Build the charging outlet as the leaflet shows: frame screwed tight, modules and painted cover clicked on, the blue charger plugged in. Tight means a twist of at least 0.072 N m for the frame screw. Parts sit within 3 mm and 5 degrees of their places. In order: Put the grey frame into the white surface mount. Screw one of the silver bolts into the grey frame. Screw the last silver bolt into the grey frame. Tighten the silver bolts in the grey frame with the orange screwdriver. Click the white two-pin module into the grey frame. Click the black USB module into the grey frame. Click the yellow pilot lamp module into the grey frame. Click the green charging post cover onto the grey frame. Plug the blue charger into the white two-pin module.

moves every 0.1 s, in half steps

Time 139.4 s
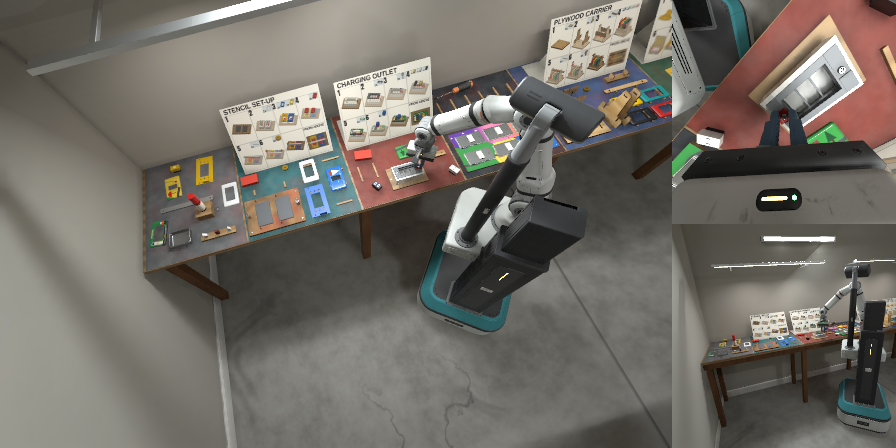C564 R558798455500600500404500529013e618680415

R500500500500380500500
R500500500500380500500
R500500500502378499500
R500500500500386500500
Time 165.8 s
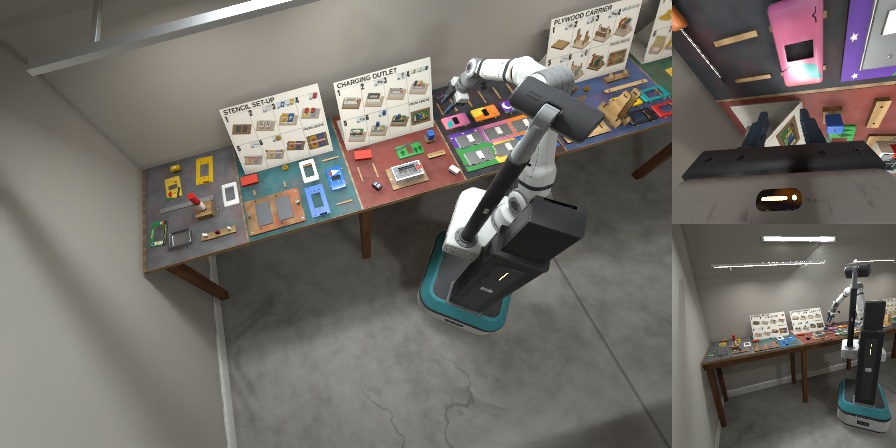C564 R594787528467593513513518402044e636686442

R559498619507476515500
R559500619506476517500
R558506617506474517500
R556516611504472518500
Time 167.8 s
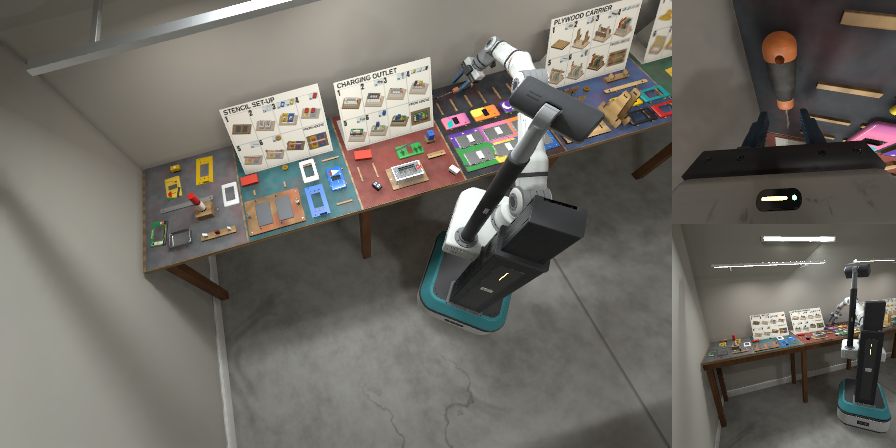C564 R614802570449586500535521409044e647722481

R498530501
R500526500
R502518499
hold
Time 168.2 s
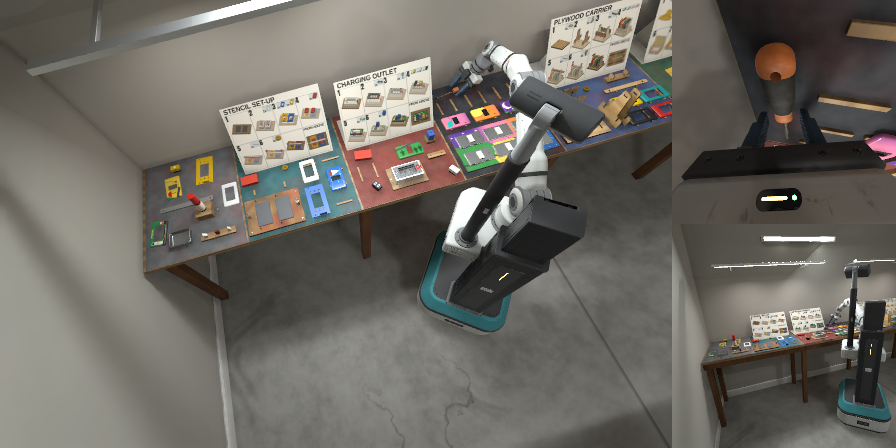C564 R614808570449586500535521409044e647724482

hold
R500502500500500500460
R500502500500500500460
R500502500500500500460
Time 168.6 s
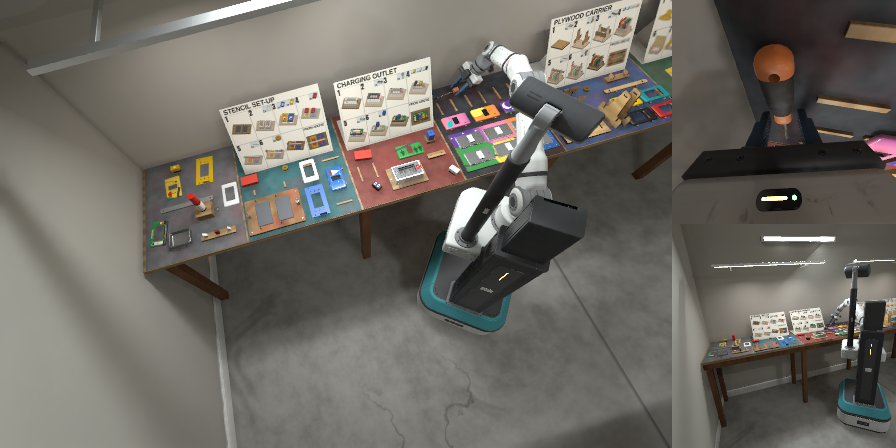C564 R614808570449586500535521409033e647724482

R498500501500500500462
R500498500
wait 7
R500498500
hold
hold
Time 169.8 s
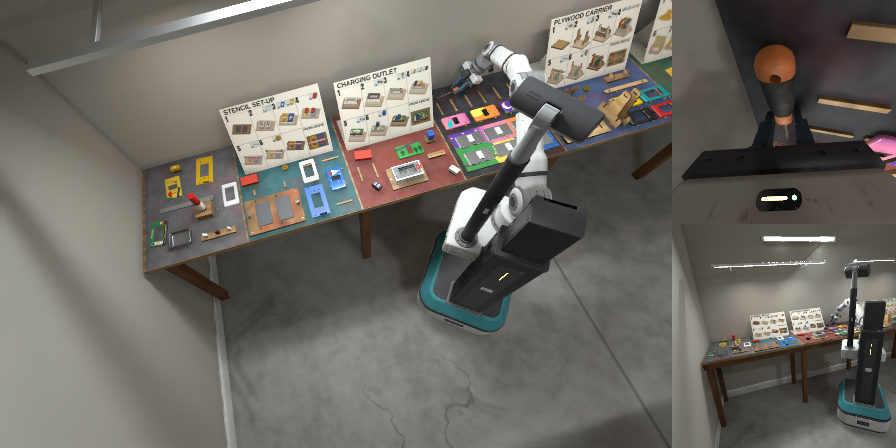C564 R614808570449586499535521409025e647724482

hold
R499480498502498499500
R501458497502494496500
R503420493502480492500
R504392491504468488500
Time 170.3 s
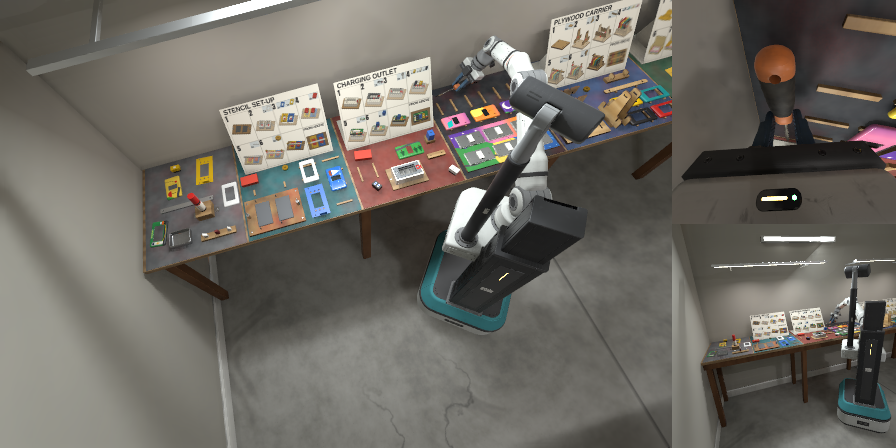C564 R615800569451587498541521411025e646722481

R502372485507458484500
R498368473510452482500
R489378455514442480500
R480392437517432478500
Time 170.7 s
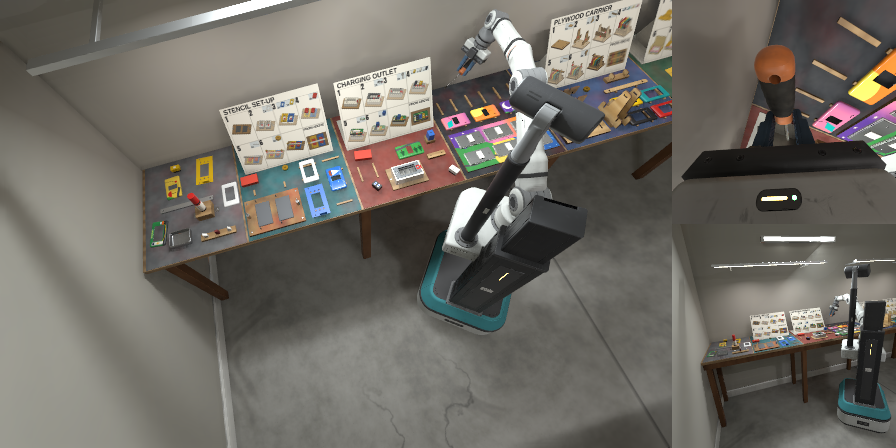C564 R614775565464593490570520431025e643716477

R470418417524418478500
R463446405531408478500
R456470393536402485500
R448484384538404489500
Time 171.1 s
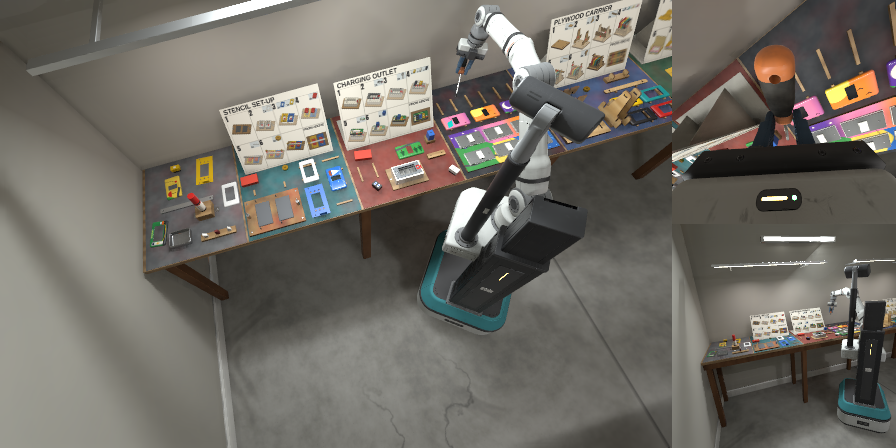C564 R607763547483598494598516488025e636697458

R440494380538406498500
R435498378538406505500
R430498379535406511500
R425498382533406515500
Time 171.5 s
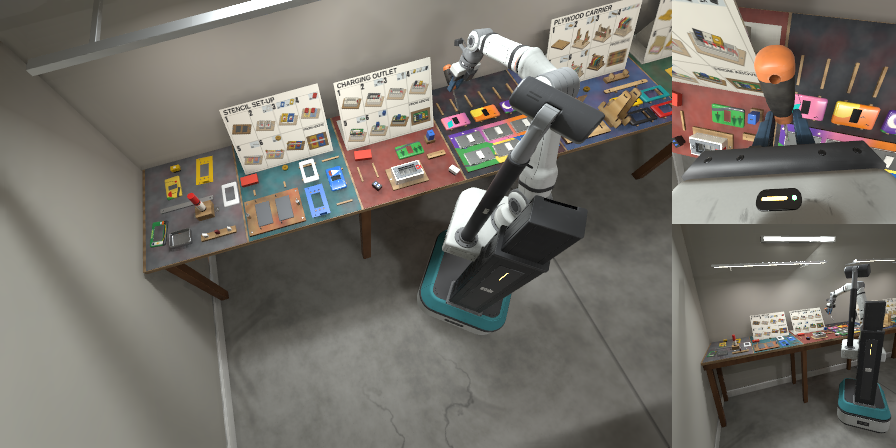C564 R594762523480597510583512554025e636681431

R416498383530406522500
R412498383524406528500
R407496383518408533500
R403494384515408536500
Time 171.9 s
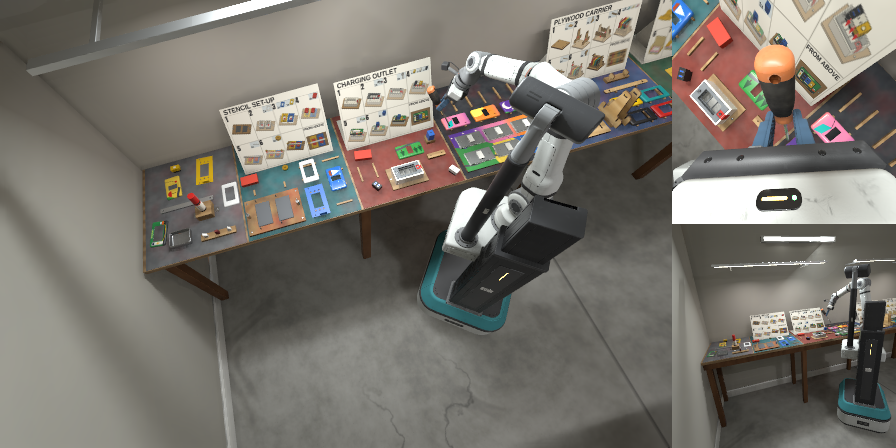C564 R577762499457590507532507594025e639676415

R400494383507408538500
R398494384501406539500
R398494384494406539500
R399492386489406540500
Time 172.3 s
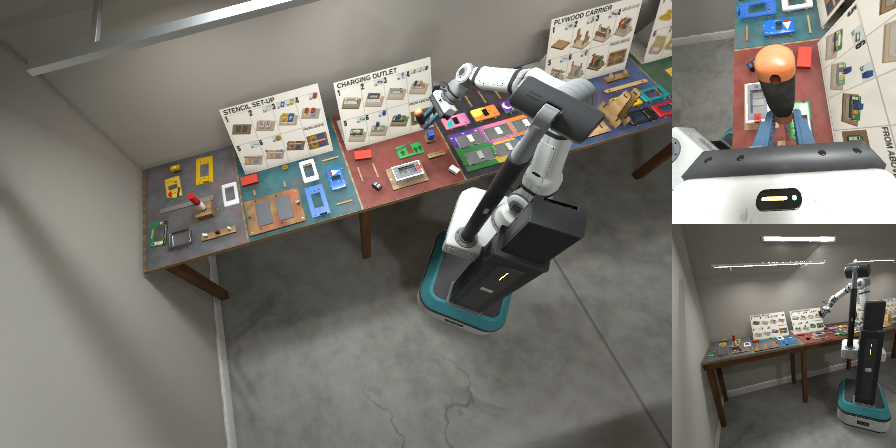C564 R557761476440577476468504595025e636676416

R409496390481404538500
R420502401476406534500
R434514416476424526500
R445524433482448516500
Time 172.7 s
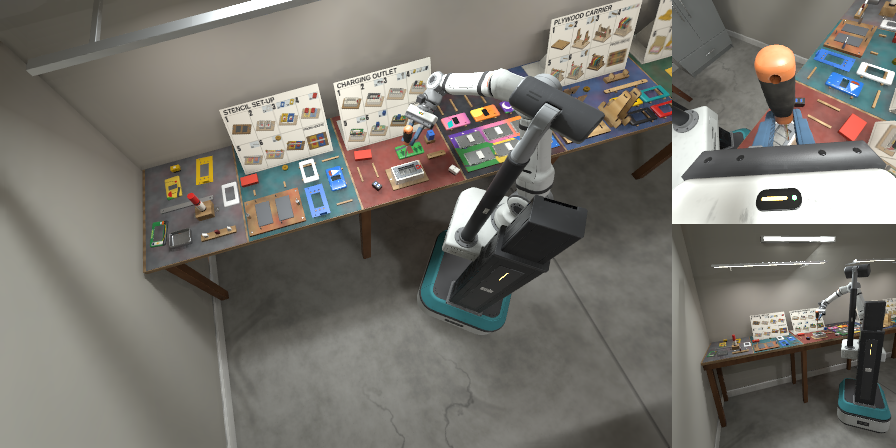C564 R541762455453558434419501558025e621683429

R463532455489474509500
R476536477495490503500
R490526492
hold
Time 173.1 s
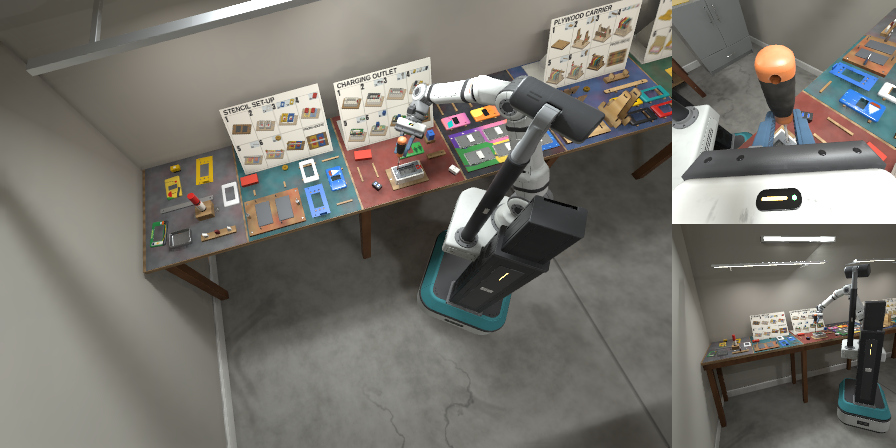C564 R535768449460553426412500548025e613688433

hold
hold
hold
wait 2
R502508499
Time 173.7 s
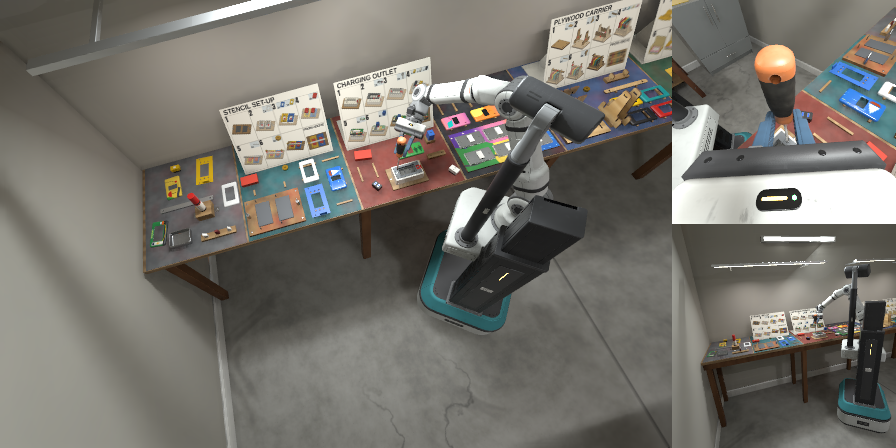C564 R535768449459553426412500548025e613688433

R502516496
R500518493
R498514492
R498512497
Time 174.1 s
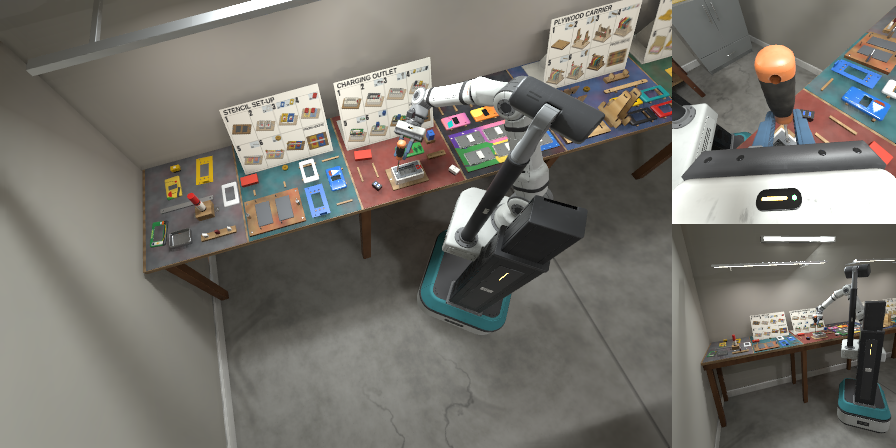C564 R535772447459553426412500548025e613688434

R500510500
hold
hold
R500508500502516499500
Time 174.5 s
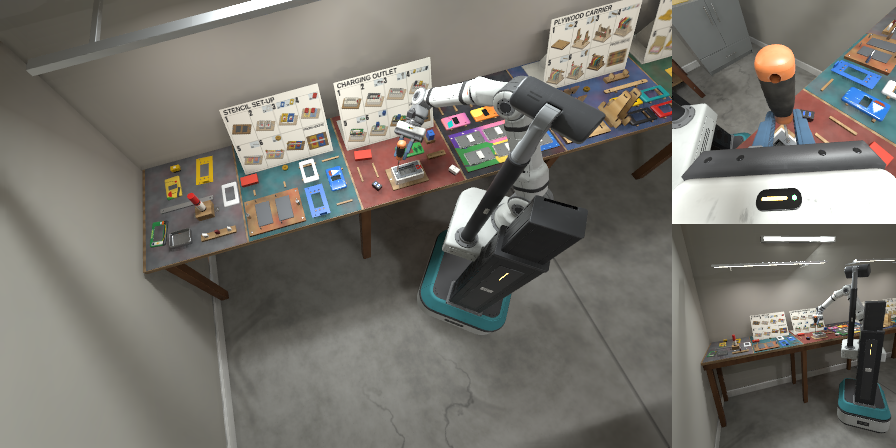C564 R535772448459553426412500548025e612688434

R499510498502534499500
R499510498502542499500
R497510499501542497500
R498508501500542496500
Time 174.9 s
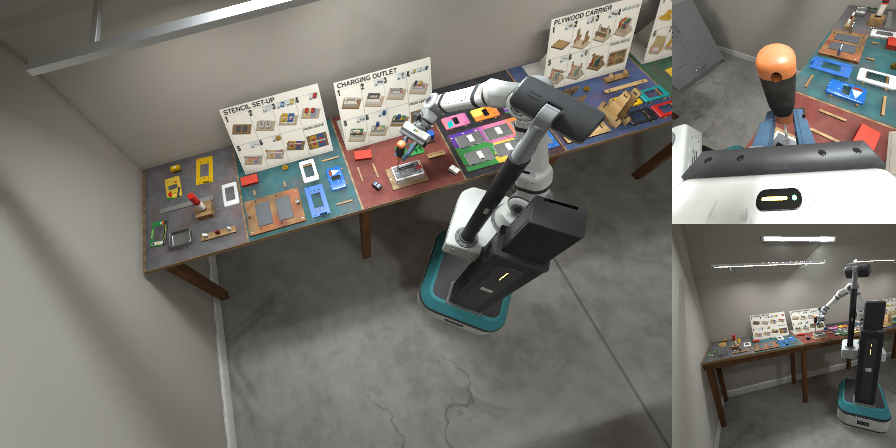C564 R535772448439552440430499571025e619684429

R500508500500542496500
R500508500500542496500
R500506500500542496500
R499508498500542496500
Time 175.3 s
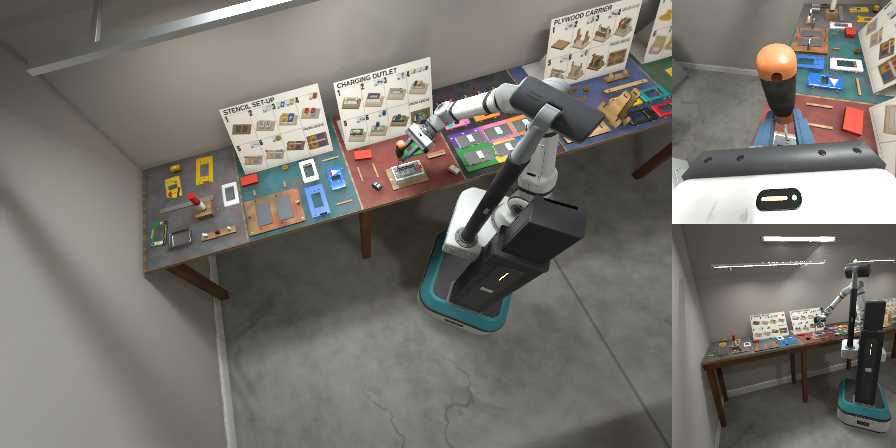C564 R535772448424552460453499588025e625679420

R502508499500540496500
R502508499498526497500
R502508499498512497500
hold
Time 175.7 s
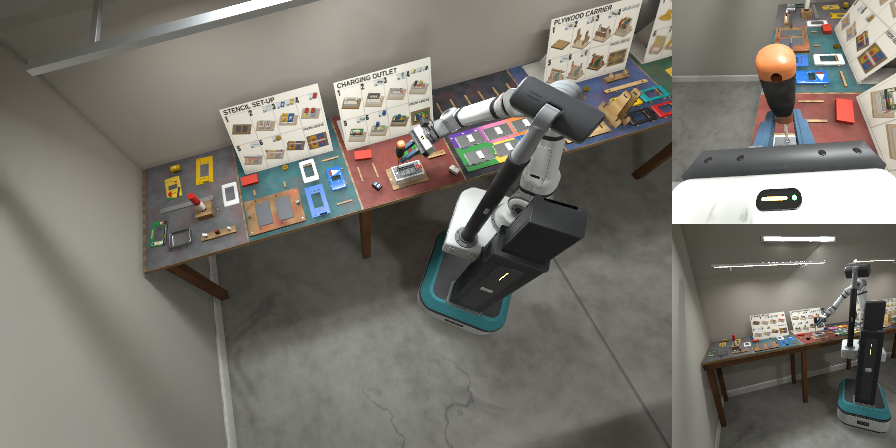C564 R535772448420552472466499594025e629677415

hold
R501504497498492497500
R501500497498482497500
R501486497498482497500
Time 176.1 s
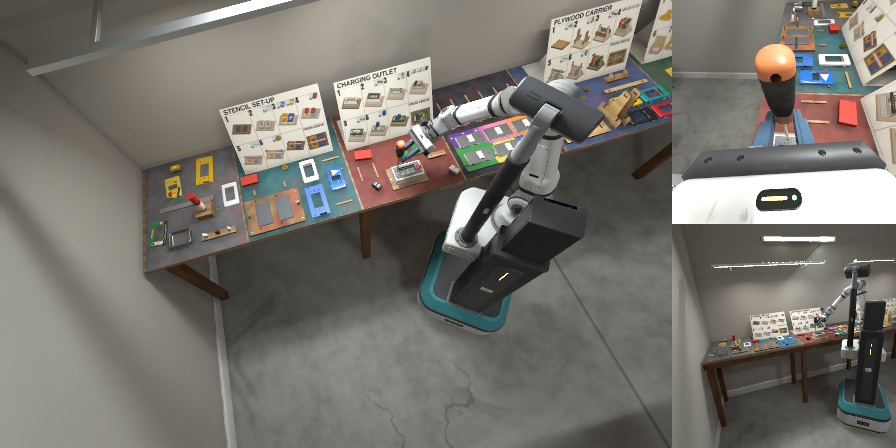C564 R535772448422553466460500591025e628678416

R506470499499482498500
R524460501500460500500
R546468509501430502500
R566482516500406500500
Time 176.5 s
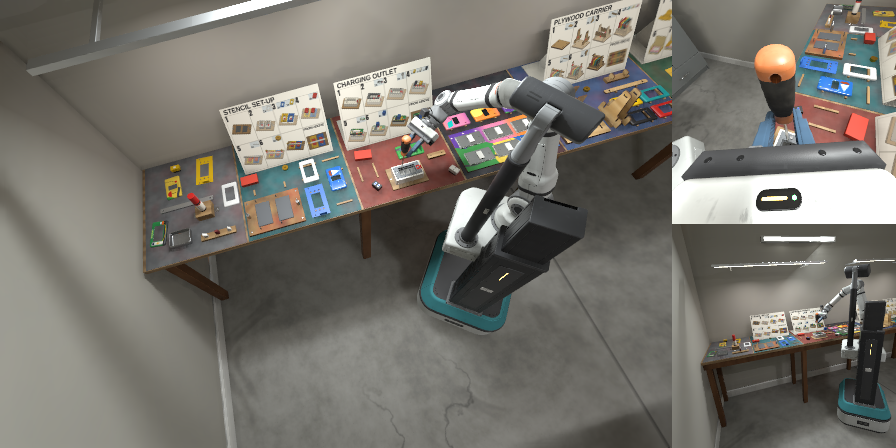C564 R541765449438553442432499573025e627679421

R578492520497398499500
R578500520497396499500
R569508521497404499500
R550514516500436500500
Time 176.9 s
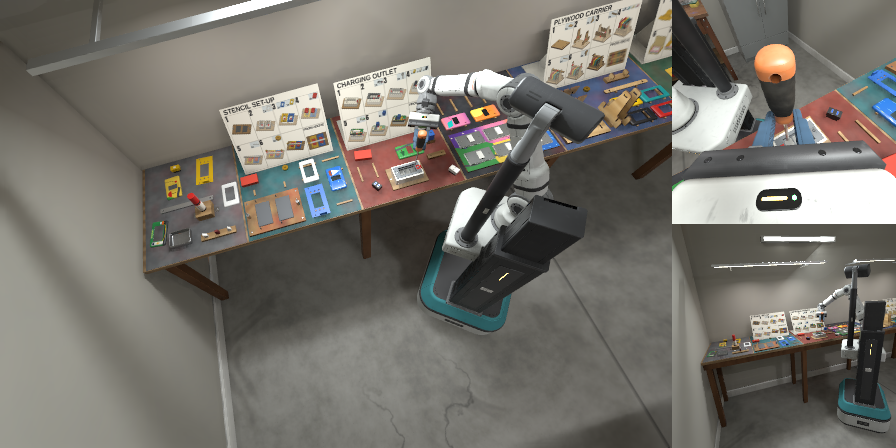C564 R555766453487553416401500515025e616688437

R533520512500470500500
R519514507
hold
R500500500
hold
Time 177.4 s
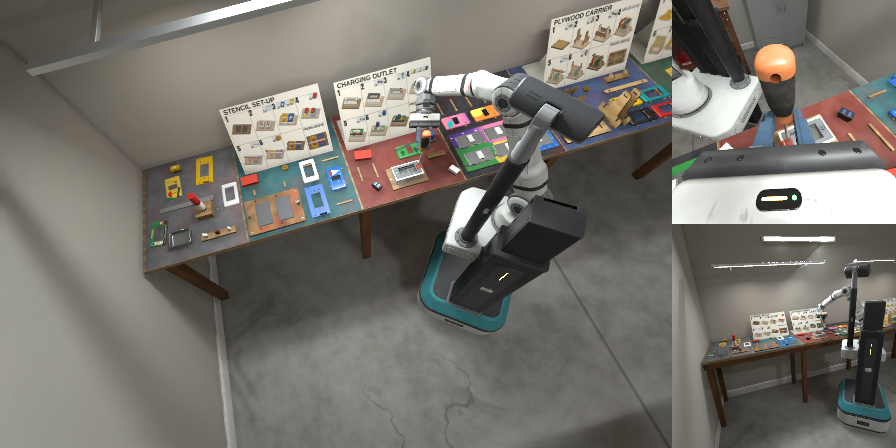C564 R559768454493553415400500508025e613691440

hold
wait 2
R501504502
R500508504
R500512504
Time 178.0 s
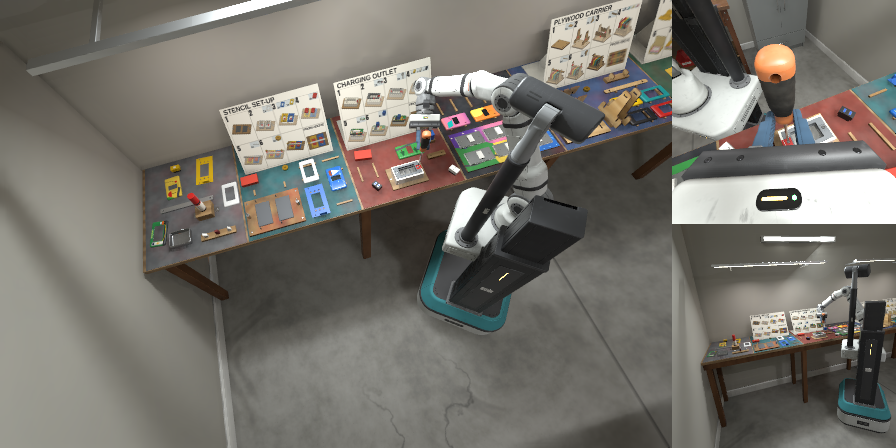C564 R559769454493553415400500508025e613691440

R500512504
R501512497
R500510496
R500510496
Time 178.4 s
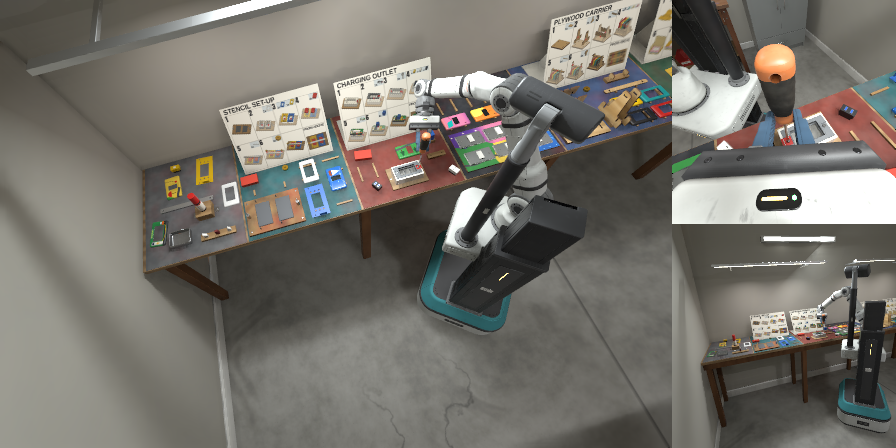C564 R559772454493553415400500508025e613692441

R500510500
hold
hold
hold
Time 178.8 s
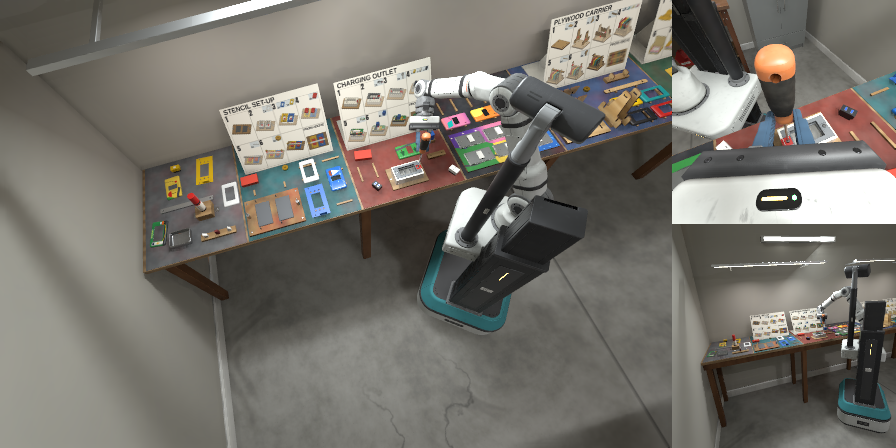C564 R559772454493552415400499508025e612692441

R499508498502516499500
R499508498502532499500
R499508498502542499500
R499508498501542497500
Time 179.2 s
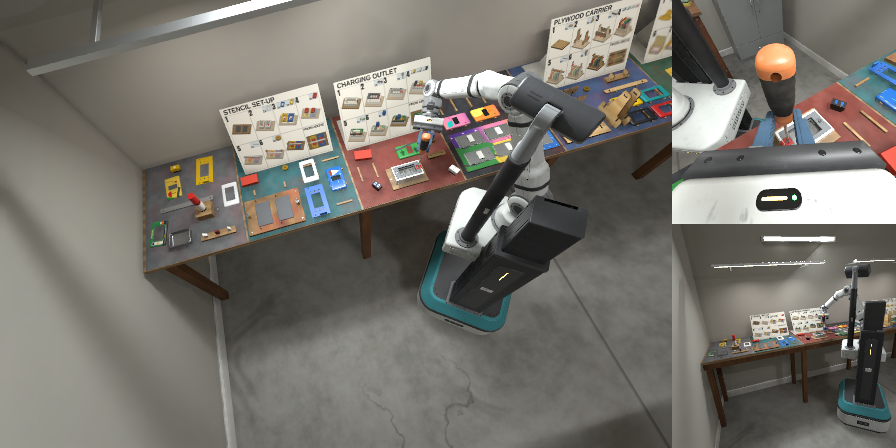C564 R558772454475552418404499529025e617689439

R499508498501542497500
R500508500501542497500
R500506500501542497500
R500508500501542497500
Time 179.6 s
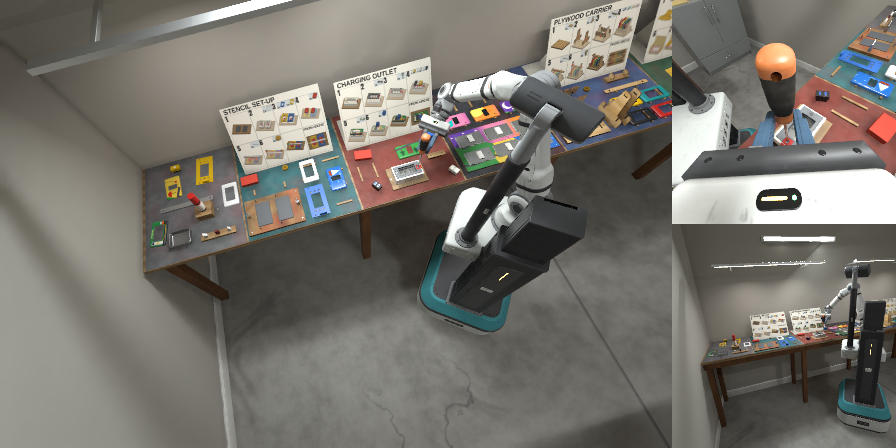C564 R558772454452551429417499555025e624684434

R500508500501542497500
R500508500500540496500
R500508500501528494500
hold
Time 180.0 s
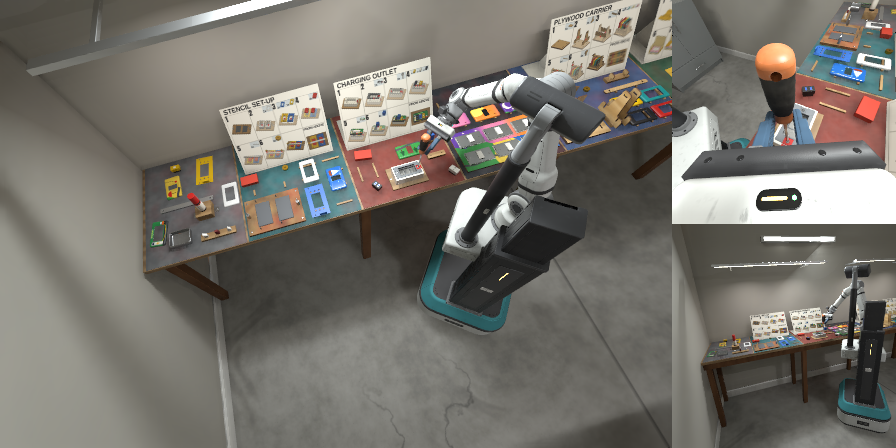C564 R558772454438552441431499572025e630680427

hold
hold
R502506499501492497500
R502502499501484497500
